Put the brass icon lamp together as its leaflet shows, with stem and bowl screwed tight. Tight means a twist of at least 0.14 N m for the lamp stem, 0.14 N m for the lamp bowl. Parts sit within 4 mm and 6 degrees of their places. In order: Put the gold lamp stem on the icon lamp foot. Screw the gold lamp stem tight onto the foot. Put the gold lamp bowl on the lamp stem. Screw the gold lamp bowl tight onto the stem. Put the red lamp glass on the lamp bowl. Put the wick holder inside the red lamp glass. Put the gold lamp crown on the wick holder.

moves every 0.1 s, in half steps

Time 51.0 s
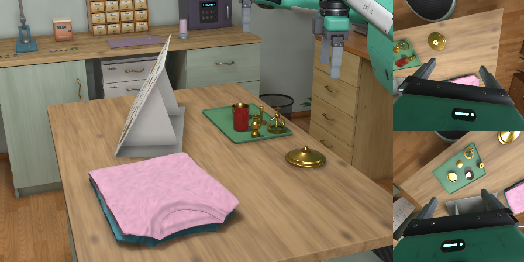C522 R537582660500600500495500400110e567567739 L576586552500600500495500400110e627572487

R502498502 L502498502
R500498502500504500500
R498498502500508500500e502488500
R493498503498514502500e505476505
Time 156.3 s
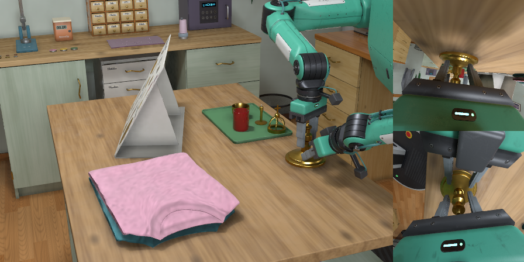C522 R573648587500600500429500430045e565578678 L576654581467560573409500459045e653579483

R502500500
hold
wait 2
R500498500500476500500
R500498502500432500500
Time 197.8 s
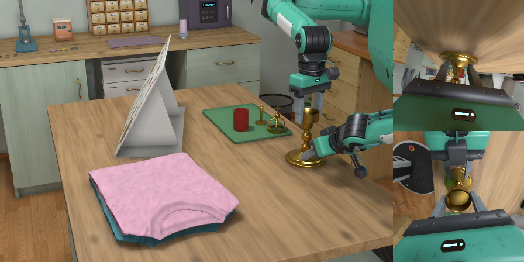C522 R573631587500600500417499445058e565567679 L576654581467561573409500459045e652579483

R502500500500500500494
hold
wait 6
R502498502500518500500
R502498502500550500500
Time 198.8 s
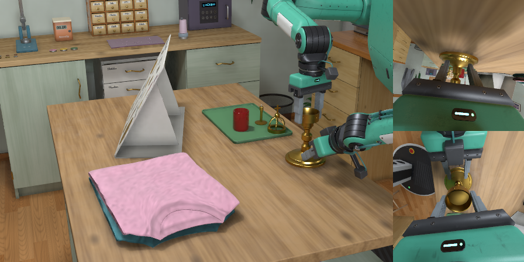C522 R573631587499600500412499453058e565567679 L576654581467561573409500459045e652579483

R502500502500572500500
R502498502500580500500
R500498500500582500500
R500498500500582500500
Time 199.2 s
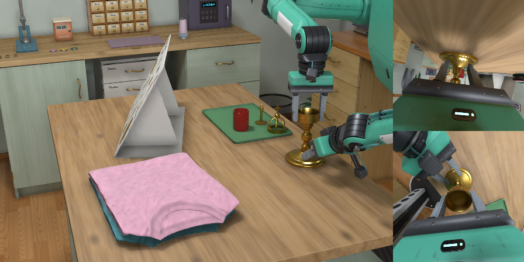C522 R573631587499600500401499510058e566565679 L576654581467561573409500459045e652579483

R502500500498580502500
R502500500498580502500
R502500502500580500500
R502498502500580500500
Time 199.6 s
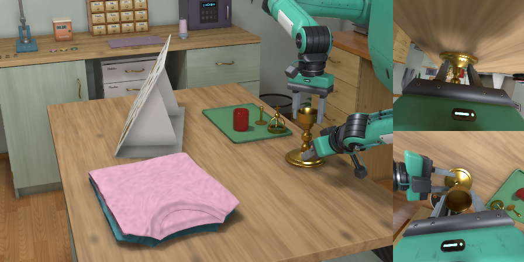C522 R573631587499600500419499558058e566563679 L576654581467561573409500459045e652579483

R502498502500582500500
R502500502500580500500
R502498502500582500500
R500498500500580500500
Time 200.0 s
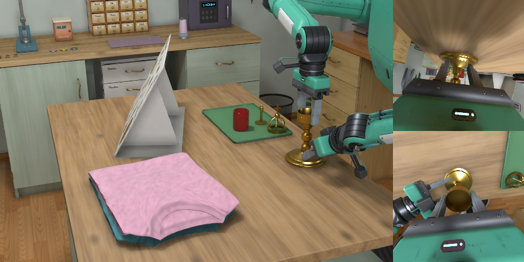C522 R573631587499600500466499594058e567561678 L576654581467560573409500459045e652579483

R502500500500580500500
R502500500500580500500
R502498500500582500500
R502498502500580500500
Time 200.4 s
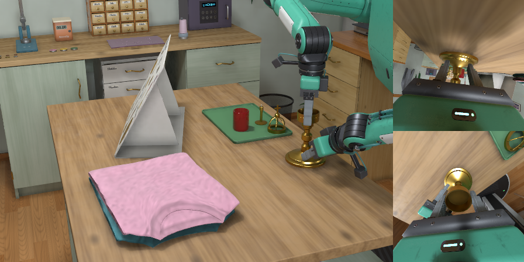C522 R573631587500600501525499597058e567558678 L576654581467561573409500459045e652579483

R502498502500580500500
R502498502500580500500
R500498502500582500500
R500498502500562500500
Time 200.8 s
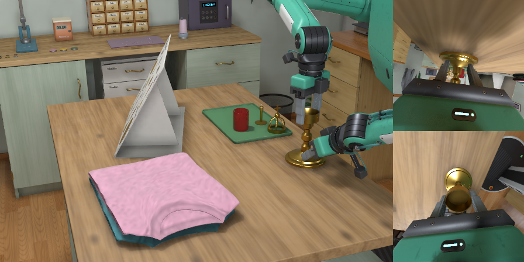C522 R573631587500600501579499561058e568555677 L576654581467560573409500459045e652579483

R502498500500532500500
hold
hold
R502498502500500500515
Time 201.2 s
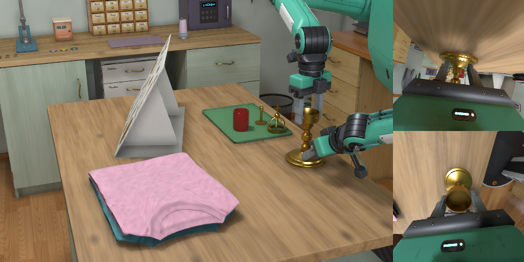C522 R573631587500600501584499555058e569554677 L576654581467561573409500459045e652579483

hold
hold
hold
R500500500
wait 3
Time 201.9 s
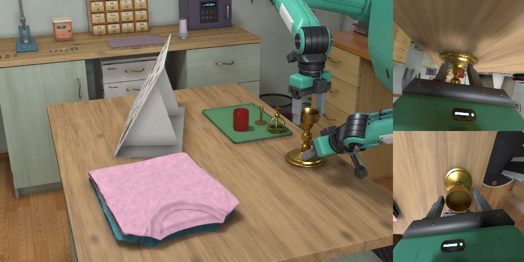C522 R573631586500600501584499555073e569554677 L576654581467561573409500459045e652579483

R502498502500474500500
R502498502500426500500
R502500502500390500500
R502500502500378500500
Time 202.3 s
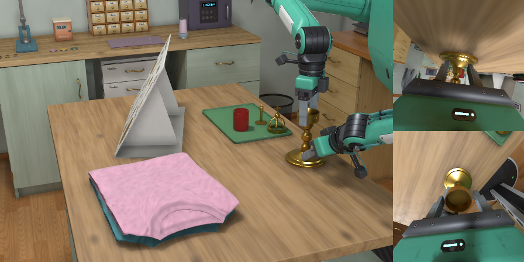C522 R573631587500600501550499587073e568557677 L576654581467561573409500459045e652579483

R500498500500378500500
R500498500500380500500
R502500500500380500500
R502500502500378502500
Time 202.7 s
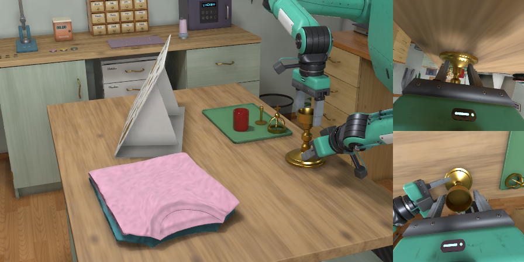C522 R573631587499600501453499588073e567561678 L576654581467561573409500459045e652579483

R500500502500378500500
R500498502500380500500
R500498500500378500500
R502498500500378500500
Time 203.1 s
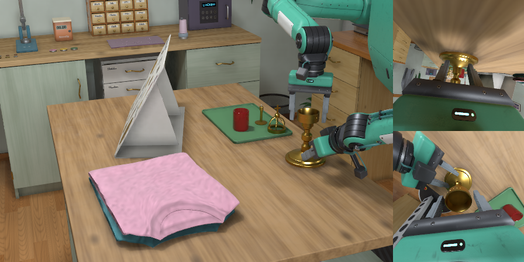C522 R573631587499600500404499529073e566565679 L576654581467561573409500459045e652579483

R502500502500380500500
R502500502500378500500
R502498500500406500500
R502498500500454500500
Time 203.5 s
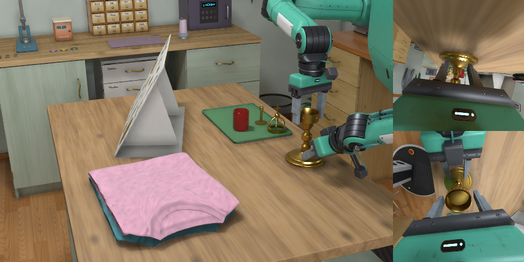C522 R573631587499600499413499450073e565567679 L576654581467561573409500459045e652579483

hold
hold
hold
hold
R500500500500500500494
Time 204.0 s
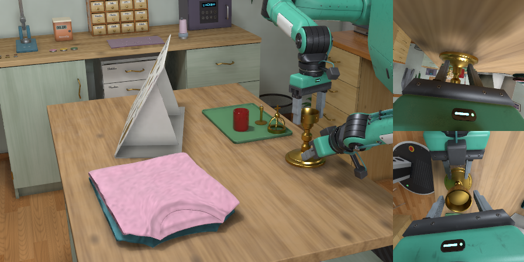C522 R573631587499600499416499445072e565568679 L576654581467561573409500459045e652579483

hold
R502498502500500500494
R502498502
R502498502500500500494
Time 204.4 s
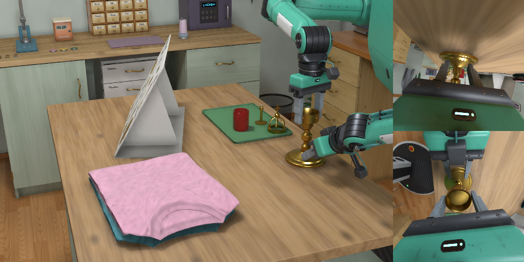C522 R573631587499600499416499445058e565568679 L576654581467561573409500459045e652579483

hold
R502500500500500500494
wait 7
R502498502500518500500
R502498502500550500500
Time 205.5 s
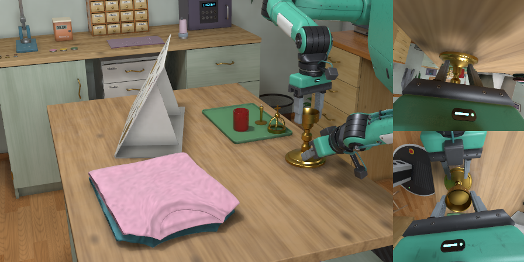C522 R573631587499600500411499454058e565567679 L576654581467561573409500459045e652579483

R502498502500572500500
R502498500500580500500
R502498500500580500500
R502498500498580502500
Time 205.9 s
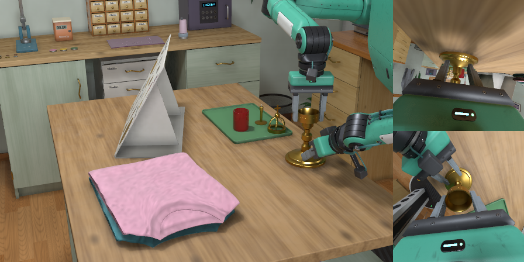C522 R573631587499600500401499510058e566566679 L576654581467561573409500459045e652579483

R502498500498580502500
R502498502500582500500
R502498502500580500500
R502498502500580500500
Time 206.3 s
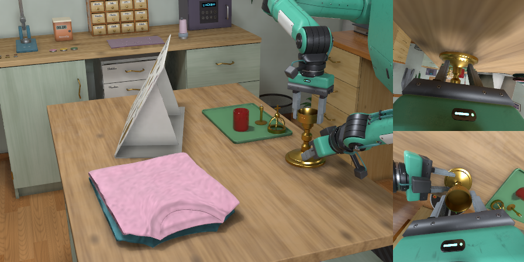C522 R573631587499600500424499565058e566564679 L576654581467561573409500459045e652579483

R502498502500580500500
R502498502500580500500
R502498500500582500500
R502500500500582500500
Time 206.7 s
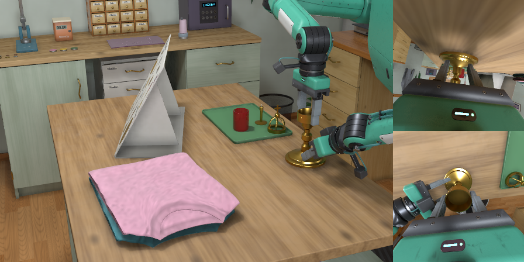C522 R573631587499600501474499596058e567561678 L576654581467561573409500459045e652579483

R502500502500582500500
R502500502500580500500
R502500500500580500500
R502500500500580500500
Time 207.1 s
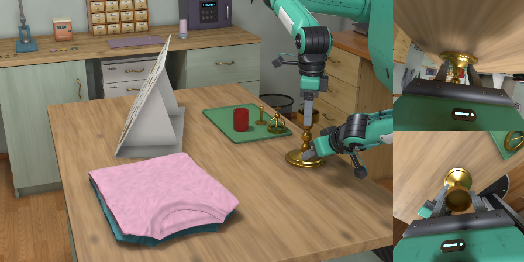C522 R573631587500600501533499595058e567559677 L576654581467561573409500459045e652579483

R502498500500580500500
R502498500500580500500
R502498502500580500500
R502498502500564500500
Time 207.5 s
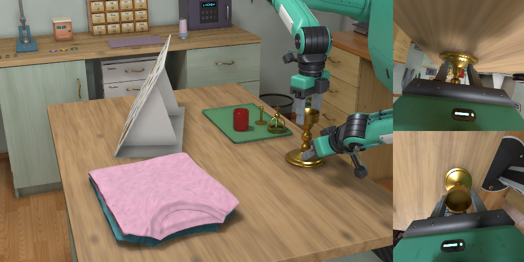C522 R573631587501600501579499561058e568556677 L576654581467561573409500459045e652579483

R502498500500532500500
hold
hold
R502498502500500500515
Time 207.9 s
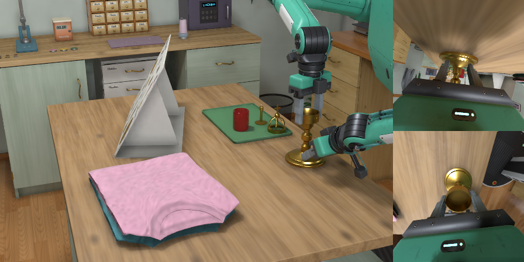C522 R573631587501600501584499555058e568555677 L576654581467561573409500459045e652579483

hold
hold
R500500500
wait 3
R502498502500474500500
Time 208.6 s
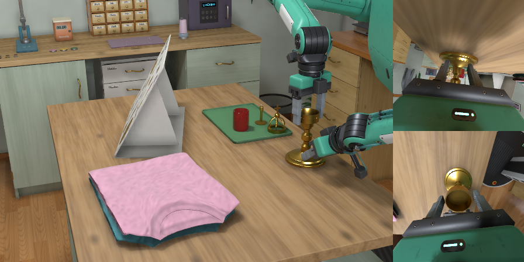C522 R573631586501600501584499555073e568555677 L576654581467561573409500459045e652579483

R502498502500426500500
R500500502500390500500
R500500502500380500500
R500498502500378500500
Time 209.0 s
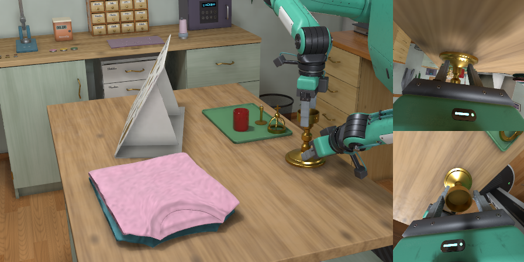C522 R573631587500600501530499595073e567559677 L576654581467561573409500459045e652579483

R502498502500380502500
R502498500500380500500
R502500500500378500500
R500500500500378500500
